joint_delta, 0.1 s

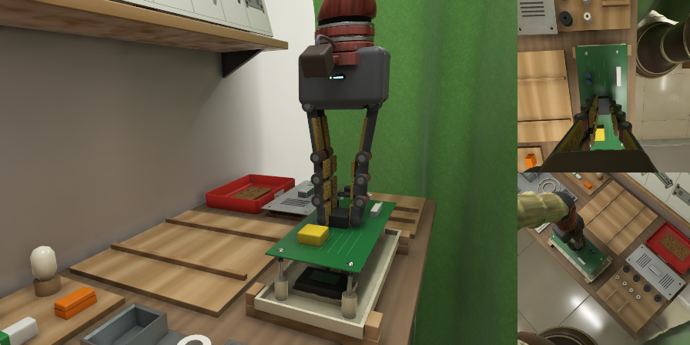R joints 17 14 37 94 0 35 111, 536 -152 914, 0 0 -100, -79 62 0, 21. Torso joints 255. Camera 705 248 1056, -16 -96 -22, -98 18 -3

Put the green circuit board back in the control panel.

R501503503499500495499490
